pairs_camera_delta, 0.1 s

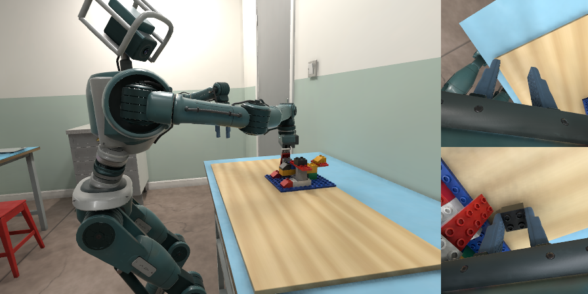R 265 65 997, 5 98 20, 9 -21 97, 31. L 12 -55 1150, 4 98 21, 85 7 -52, 42. Base. Camera 325, -5 -98 -21

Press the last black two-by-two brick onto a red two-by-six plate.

R: position x=+0 y=-31 z=-6 grip=-31 | L: position x=+0 y=+0 z=+0 grip=+1 | base forward=+0 left=+0 turn_left=+0.0
